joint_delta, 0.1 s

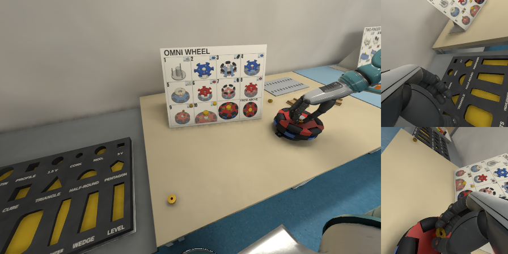R joints 97 106 -74 94 128 -84 -67, 365 -521 88, 0 2 -100, 55 84 2, 13, tips 15 33 124, 24 61 125, 6 61 125. L joints -28 79 83 130 111 -88 1, 362 361 173, 0 0 -100, -82 58 0, 31, tips 15 -24 125, 24 -70 126, 6 -70 125. Torso joints 178. Base. Head -23 44. Camera 202 -32 383, 66 -27 -70, -38 -92 0

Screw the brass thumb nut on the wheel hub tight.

R478601501637424689763487t502511496i499495498m500495498 L501502501500501499502499t500500500m500501500 T499 B500500500 E501500
